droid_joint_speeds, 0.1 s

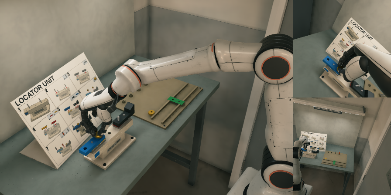R joints -19 10 105 -9 33 -7, 642 226 132, 0 1 -100, 95 31 1, 6, tips 20 54 173, 33 77 175, 9 85 177, -14 59 81, -31 59 73. Torso joints 455. Camera -33 748 882, 52 -62 -58, -76 -65 0

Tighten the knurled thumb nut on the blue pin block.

[-0.14, -0.02, 0.05, -0.82, 0.11, 1.33, 1.00, 0.000, 0.000, 0.000, -0.006, -0.012, -0.002, -0.007, -0.013, 0.000, 0.000, 0.000, 0.000, 0.000, 0.000, 0.000, -0.001]
